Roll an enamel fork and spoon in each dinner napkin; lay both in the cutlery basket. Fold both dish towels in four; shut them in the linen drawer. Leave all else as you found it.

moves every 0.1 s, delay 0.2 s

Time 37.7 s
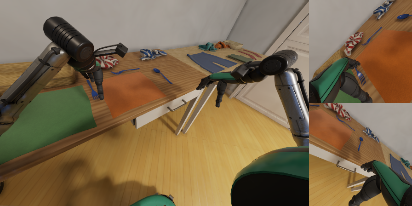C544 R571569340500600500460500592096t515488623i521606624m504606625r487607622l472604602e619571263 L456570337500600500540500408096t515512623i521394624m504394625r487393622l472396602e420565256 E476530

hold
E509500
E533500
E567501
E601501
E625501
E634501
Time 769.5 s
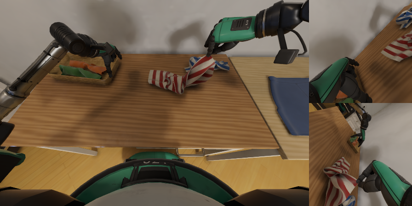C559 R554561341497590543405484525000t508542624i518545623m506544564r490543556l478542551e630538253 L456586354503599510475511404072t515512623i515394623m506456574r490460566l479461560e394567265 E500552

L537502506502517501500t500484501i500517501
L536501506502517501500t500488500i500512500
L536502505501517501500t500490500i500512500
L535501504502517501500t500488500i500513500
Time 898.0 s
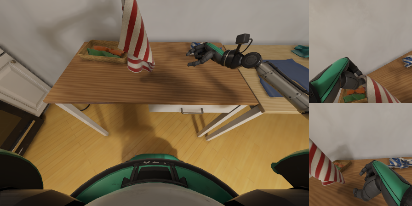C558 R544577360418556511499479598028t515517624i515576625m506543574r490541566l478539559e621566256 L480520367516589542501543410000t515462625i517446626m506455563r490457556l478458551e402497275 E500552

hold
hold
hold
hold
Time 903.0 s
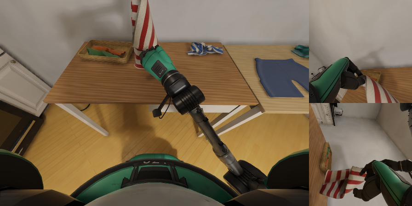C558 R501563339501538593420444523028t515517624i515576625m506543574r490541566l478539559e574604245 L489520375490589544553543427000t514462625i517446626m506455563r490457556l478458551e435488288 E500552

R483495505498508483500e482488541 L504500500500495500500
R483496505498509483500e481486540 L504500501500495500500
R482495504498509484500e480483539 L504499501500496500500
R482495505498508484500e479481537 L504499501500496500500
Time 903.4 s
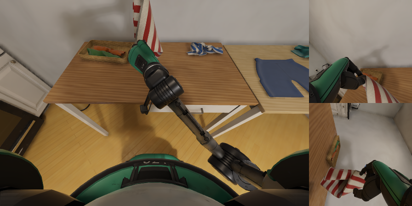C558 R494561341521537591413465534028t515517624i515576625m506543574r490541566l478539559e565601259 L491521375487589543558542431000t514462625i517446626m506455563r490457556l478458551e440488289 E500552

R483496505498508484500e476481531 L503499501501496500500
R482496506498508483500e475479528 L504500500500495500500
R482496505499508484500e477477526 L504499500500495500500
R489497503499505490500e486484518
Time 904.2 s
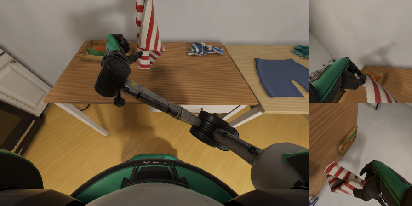C558 R483558344551526582415500553028t515517624i515576625m506543574r490541566l478539559e549587281 L493520376482589542565542437000t514462625i517446626m506455563r490457556l478458551e448489290 E500552

hold
hold
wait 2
R502502508501503499500e503493507
R503504517502506499500e505486515
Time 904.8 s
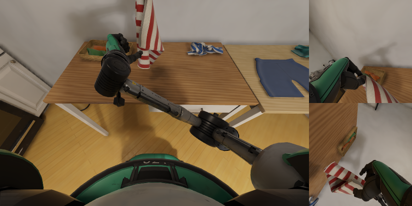C558 R483558344551526582415500552028t515517624i515576625m506543574r490541566l478539559e549587281 L493520376482589542565543437000t514462625i517446626m506455563r490457556l478458551e447489290 E500552

R503505522502507499500e505483518
R504505522502507499500e504484516
R507504518501505499500e505489510
R510503514501503499500
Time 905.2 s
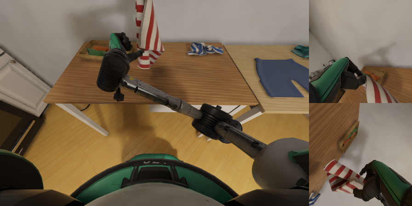C558 R484559350557523579419500559028t515517624i515576625m506543574r490541566l478539559e550583286 L493520376482589542565543437000t514462625i517446626m506455563r490457556l478458551e447489290 E500552

R511502512
R511502512501501500500
R510502512
R509502511501502499500
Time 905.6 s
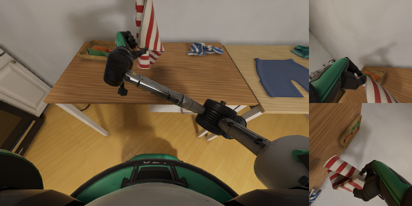C558 R488561357561522576422500562028t515517624i515576625m506543574r490541566l478539559e553580289 L493520376482589542565543437000t514462625i517446626m506455563r490457556l478458551e447489291 E500552

R506500506
hold
hold
R500500500
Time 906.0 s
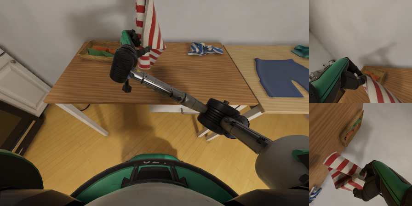C558 R492561360563520575423500564028t515517624i515576625m506543574r490541566l478539559e555580289 L493520376482589542565543437000t514462625i517446626m506455563r490457556l478458551e447489290 E500552

R500500500
Rt500503500i500497500
Rt500505500i500495500
Ri500495500
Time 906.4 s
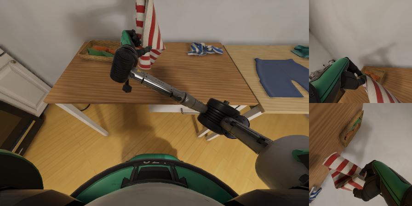C558 R492561360563520575423500564028t515517624i515576625m506543574r490541566l478539559e555580289 L493520376482589542565543437000t514462625i517446626m506455563r490457556l478458551e447489290 E500552

Rt500504500i500495500
Rt500504500i500495500
Ri500495500
Rt500504500i500495500
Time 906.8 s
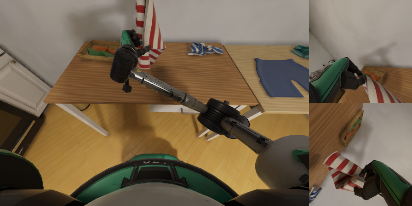C558 R492561360563520575423500564020t515522624i515570625m506543574r490541566l478539559e555580289 L493520376482589542565543437000t514462625i517446626m506455563r490457556l478458551e447489290 E500552

Rt500504500i500495500
Rt500504500i500495500
Rt499504500i500495500
Rt500504500i501495500
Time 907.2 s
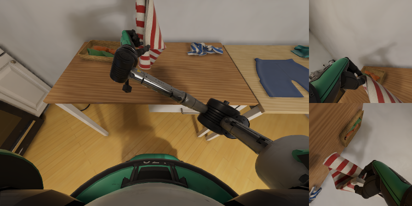C558 R492561360563520575423500564012t515527624i515565626m506543574r490541566l478539559e555580289 L493520376482589542565543437000t514462625i517446626m506455563r490457556l478458551e447489290 E500552

Rt500504500i501494500
Rt500504500i500494500
Rt500504500i500494500
Rt500504500i501494500
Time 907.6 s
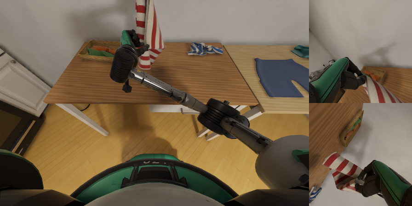C558 R492561360563520575423500564004t515532624i516558626m506543574r490541566l478539559e555580289 L493520376482589542565543437000t514462625i517446626m506455563r490457556l478458551e447489290 E500552

Rt500504500i501494499
Rt500505500i501494498
Rt500505500i501495498
Rt500505500i500497499
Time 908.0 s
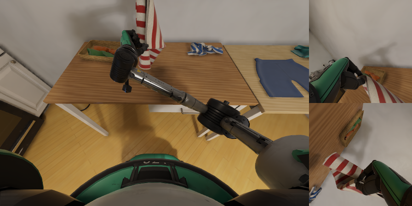C558 R492561360563520575423500564000t515536624i517551625m506543574r490541566l478539559e555580289 L493520376482589542565543437000t514462625i517446626m506455563r490457556l478458551e447489290 E500552

Rt500506500i500498500
Rt500507500
Rt500508499i501496499
Rt500506499i500498500
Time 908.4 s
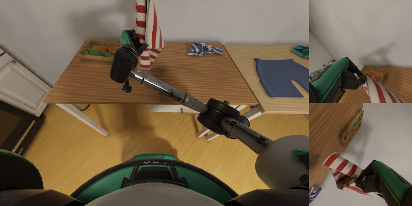C558 R492561360563520575423500564000t515539625i517551625m506543574r490541566l478539559e555580289 L493520376482589542565543437000t514462625i517446626m506455563r490457556l478458551e447489290 E500552

Rt501511496i502490497m500500499r500500499l501500499
Rt502517493i503484494m500500497r500500497l501500497
Rt502520491i503481492
Rt502521492i501481491m500500497r500500497
Ri498482492m500500497r500500497l500500498
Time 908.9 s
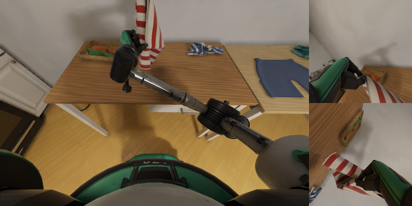C558 R492561360563520575423500564000t515541625i519550625m506544573r490541565l479539558e555580289 L493520376482589542565543437000t514462625i517446626m506455563r490457556l478458551e447489290 E500552

Ri501482492m500500497l500500498
Rm500500497r500500497l501501498
Rt504521493m500500497r500500497l501501498
Rm500500497l500501498
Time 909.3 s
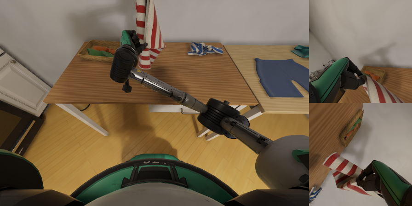C558 R492561360563520575423500564000t512542625i518550625m506544569r490541561l479540555e555580289 L493520376482589542565543437000t514462625i517446626m506455563r490457556l478458551e447489290 E500552

Rm500500497r500501497l500500498
Rl500500498
Rt505511496i502491496m500500501r499500500l501500500
Rt504490500i499512501m500501504r500499502l500499504
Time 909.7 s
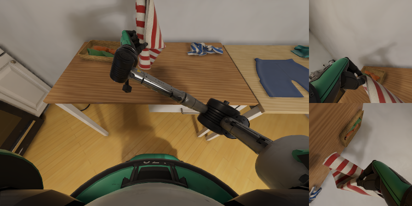C558 R492561360563520575423500564000t511542625i517549625m506544565r491541558l479541553e555580289 L493520376482589542565543437000t514462625i517446626m506455563r490457556l478458551e447489290 E500552

Rt504477500i498526501m500500505r500499506l500499507
Rt502472499i498527500m500500506l500499506
Ri498521499m500500503
Ri500509499m500500502r500500502l500500502
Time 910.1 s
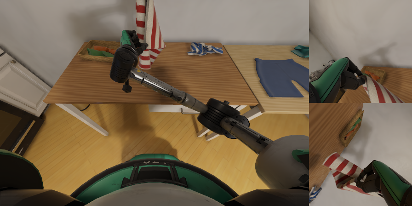C558 R492561360563520575423500564002t515535625i516560626m506544568r490540560l479539556e555580289 L493520376482589542565543437000t514462625i517446626m506455563r490457556l478458551e447489290 E500552

Rm500500503r500500502
hold
Rr500500502
hold
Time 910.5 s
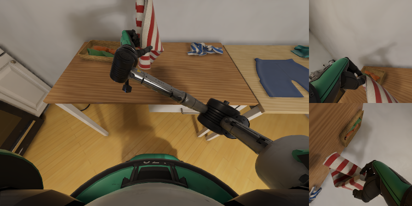C558 R492561360563520575423500564033t515514624i515580625m506544572r490540564l479539559e555580289 L493520376482589542565543437000t514462625i517446626m506455563r490457556l478458551e447489290 E500552

hold
hold
hold
hold
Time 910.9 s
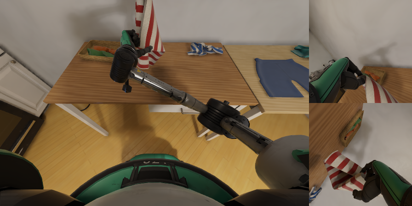C558 R492561360563520575423500564034t515513624i515580625m506544574r490540566l479539560e555580289 L493520376482589542565543437000t514462625i517446626m506455563r490457556l478458551e447489290 E500552

hold
hold
hold
hold
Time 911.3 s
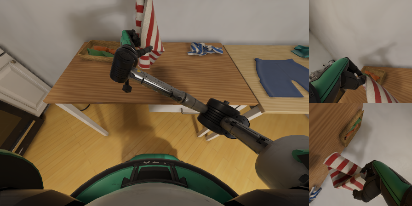C558 R492561360563520575423500564034t515513624i515580625m506544574r490540566l479539560e555580289 L493520376482589542565543437000t514462625i517446626m506455563r490457556l478458551e447489290 E500552

hold
hold
hold
hold
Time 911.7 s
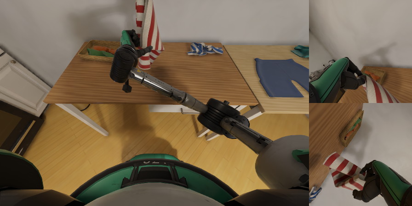C558 R492561360563520575423500564034t515513624i515580625m506544574r490540566l479539560e555580289 L493520376482589542565543437000t514462625i517446626m506455563r490457556l478458551e447489290 E500552

hold
hold
hold
hold
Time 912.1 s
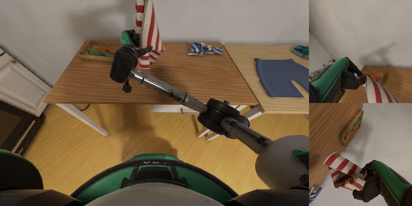C558 R492561360563520575423500564034t515513624i515580625m506544574r490540566l479539560e555580289 L493520376482589542565543437000t514462625i517446626m506455563r490457556l478458551e447489290 E500552

hold
hold
hold
hold
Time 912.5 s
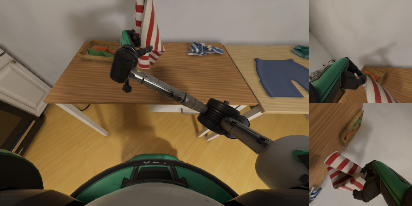C558 R492561360563520575423500564034t515513624i515580625m506544574r490540566l479539560e555580289 L493520376482589542565543437000t514462625i517446626m506455563r490457556l478458551e447489290 E500552

hold
hold
hold
hold
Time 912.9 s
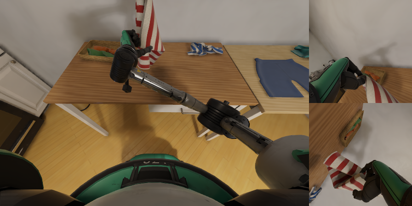C558 R492561360563520575423500564034t515513624i515580625m506544574r490540566l479539560e555580289 L493520376482589542565543437000t514462625i517446626m506455563r490457556l478458551e447489290 E500552

hold
hold
hold
R500499502499505501500t501502500i500498500
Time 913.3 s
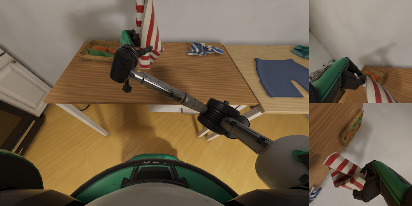C558 R492561360563520575423500564034t515513624i515580625m506544574r490540566l479539560e555580289 L493520376482589542565543437000t514462625i517446626m506455563r490457556l478458551e447489290 E500552

R500499505498510502500t501505500i500495500
R499498506498513502500t500505500e481487508
R499498505499513502500t500504500i500495500e484482512
R499498505499513502500t500504500e485479513
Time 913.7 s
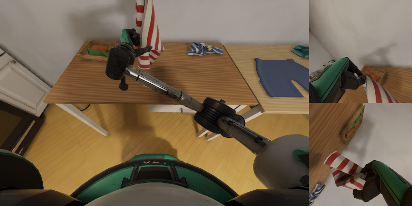C558 R492561361569523569429500571029t515516624i515577625m506544574r490540566l479539560e551579289 L493520376482589542565543437000t514462625i517446626m506455563r490457556l478458551e447489290 E500552

R500499505498512502500i500496500l500500499e486480511
R500498503499508501500t500500501i500499500l501500500
Rt500502500i500497500
Rt499500500i500501500
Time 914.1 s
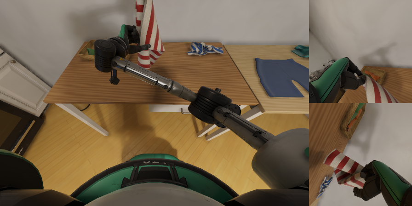C558 R492561363579526555443500582023t515520624i515572625m506544574r490540566l479539559e545571294 L493520376482589542565543437000t514462625i517446626m506455563r490457556l478458551e447489290 E500552

Rt500501500
hold
Rt500502500i500498500
Rt500505500i500496500
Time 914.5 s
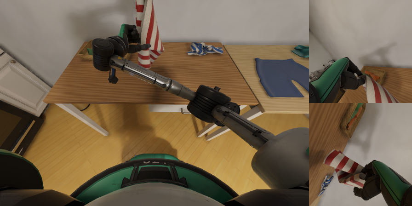C558 R492560363580526555444500583023t515521624i515573625m506544574r490540566l479539560e544570294 L493520376482589542565543437000t514462625i517446626m506455563r490457556l478458551e447489290 E500552

Rt500505500i500496500
Rt500505500i500496500
Rt500504500i500496500
Rt500504500i500496500
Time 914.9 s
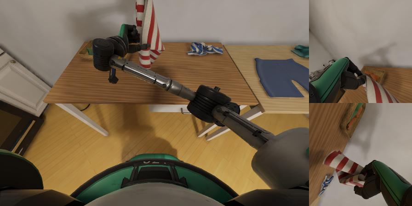C558 R492560363580526555444500583017t515525624i516569625m506544574r490540566l479539560e544570294 L493520376482589542565543437000t514462625i517446626m506455563r490457556l478458551e447489290 E500552

Rt500504500i500495500
Rt500504500i500495500
Rt500504500i500495500
Rt500504500i500495500
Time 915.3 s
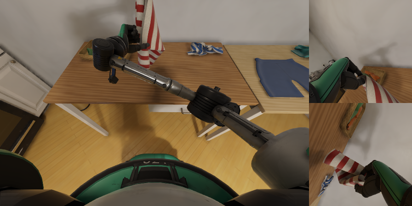C558 R492561363580526555444500583009t515530624i516564625m507544574r490540566l479539560e544570294 L493520376482589542565543437000t514462625i517446626m506455563r490457556l478458551e447489290 E500552

Rt499505500i500495500
Rt499505500i500495500
Rt500505500i501495500
Rt500505500i501495500
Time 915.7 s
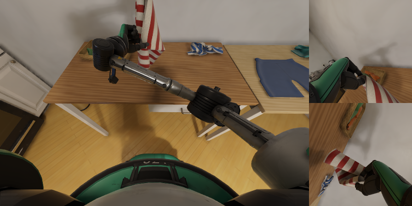C558 R492561363580526555444500583001t515535625i516558626m506544574r490540566l479539560e544570294 L493520376482589542565543437000t514462625i517446626m506455563r490457556l478458551e447489290 E500552

Rt500505500i501495500
Rt500506500i501494499
Rt500508499i501493498
Ri501492498
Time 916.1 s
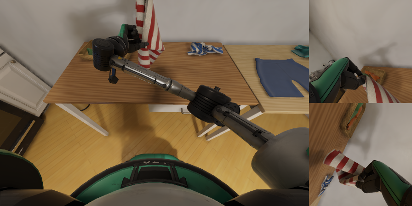C558 R492560363580526555444500583000t515538625i516555626m506544574r490540566l479539560e544570294 L493520376482589542565543437000t514462625i517446626m506455563r490457556l478458551e447489290 E500552

Rt500509497i501490497l500500499
Rt501515494i502483494m500500497r500500497l500500498
Rt502521491i504477491l500500497
Rm500500497r500500497
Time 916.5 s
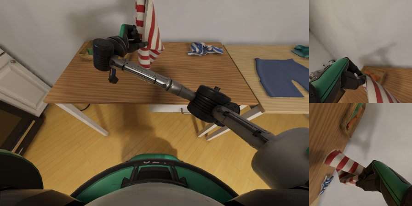C558 R492560363580526555444500583000t515539626i516554626m506544574r490540566l479539559e544570294 L493520376482589542565543437000t514462625i517446626m506455563r490457556l478458551e447489290 E500552

Rm500500497r500500497l500500497
Ri504480492m500500497
Rm500500497r500500497l501501498
Rm500500497r500500497l501501498
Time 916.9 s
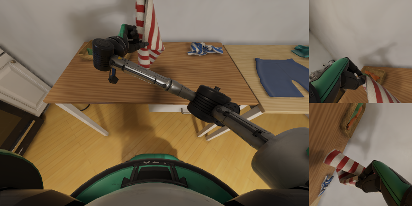C558 R492560363580526555444500583000t515538626i516552626m507544570r491540562l479539556e544570294 L493520376482589542565543437000t514462625i517446626m506455563r490457556l478458551e447489290 E500552

Rm500500497l500501498
Rm500500497r499501497l500500498
Rm500500497l500500498
Rl500501498
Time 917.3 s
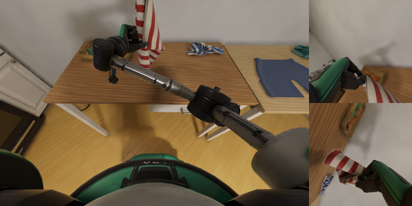C558 R492560363580526555444500583000t515538626i516552626m507544566r491540559l479540553e544570294 L493520376482589542565543437000t514462625i517446626m506455563r490457556l478458551e447489290 E500552

Rm500501498r500501499
Rl500501499
Rr500502499
hold
